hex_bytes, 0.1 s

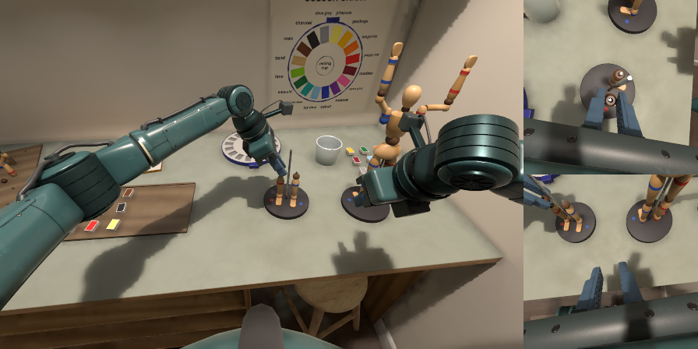R 198 320 295, -9 87 49, 98 0 18, 24. L 50 381 459, 50 86 2, 4 0 -100, 17. Base. Head 0 41. Camera 504, 0 66 75, 100 0 0

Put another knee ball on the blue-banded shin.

800800800800800800C7A7FB800809800800800FF6800800800800800
